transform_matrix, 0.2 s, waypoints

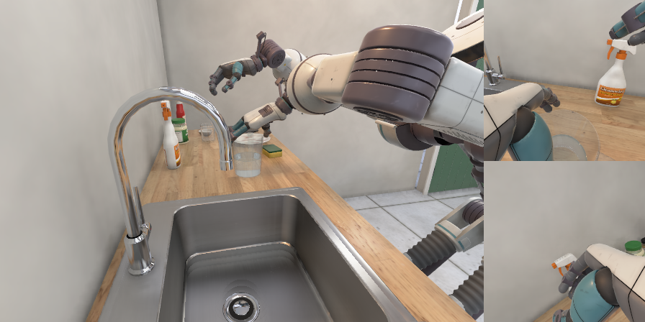R 752 -373 311, 53 62 -57, 76 -65 0, 30, tips 22 33 153, 30 83 155, 6 83 155. L 671 -290 132, 24 -50 -83, -91 -42 0, 119, tips 21 29 142, 30 -145 144, 5 -145 145. Camera 827 574 393, -14 -92 -36, -99 17 -3
right matrix: 0.375 0.761 0.529 0.752 0.436 -0.649 0.624 -0.373 0.818 -0.004 -0.575 0.311; gripper: 0.030; thumb: 0.022 0.033 0.153; index: 0.030 0.083 0.155; middle: 0.006 0.083 0.155
left matrix: 0.348 -0.907 0.238 0.671 -0.754 -0.421 -0.505 -0.290 0.558 -0.004 -0.830 0.132; gripper: 0.119; thumb: 0.021 0.029 0.142; index: 0.030 -0.145 0.144; middle: 0.005 -0.145 0.145

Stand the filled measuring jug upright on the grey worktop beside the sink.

right matrix: 0.370 0.770 0.519 0.751 0.436 -0.637 0.635 -0.372 0.820 -0.008 -0.572 0.311; gripper: 0.029; thumb: 0.021 0.032 0.153; index: 0.030 0.082 0.155; middle: 0.006 0.082 0.155
left matrix: 0.346 -0.909 0.234 0.656 -0.756 -0.417 -0.504 -0.255 0.555 -0.003 -0.832 0.188; thumb: 0.021 0.029 0.143; index: 0.030 -0.146 0.143; middle: 0.005 -0.145 0.144
